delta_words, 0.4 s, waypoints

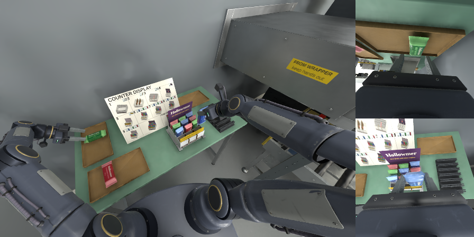R 134 423 422, -35 71 61, 85 -2 52, 49. L -572 602 397, 62 71 35, -49 0 87, 56. Base. Camera 1535, 0 75 66, 100 0 0

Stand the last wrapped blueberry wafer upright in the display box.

R left 5 down 85 away 9 tipaway 0 close 10 L right 0 B500500500
